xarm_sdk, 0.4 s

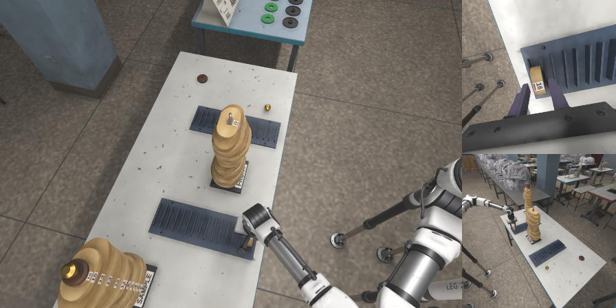R 676 119 72, 0 -1 -100, 100 0 0, 36. Base. Camera 697 348 1057, 11 -47 -88, -97 -25 1
arm.set_servo_cartesian([676.2, 119.2, 72.3, 179.9, 0.3, 90.1])
arm.set_gripper_position(277)
base.move(0.0, 0.0, 0.0)

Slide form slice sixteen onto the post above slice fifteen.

arm.set_servo_cartesian([676.6, 117.9, 60.1, 179.9, 0.3, 90.2])
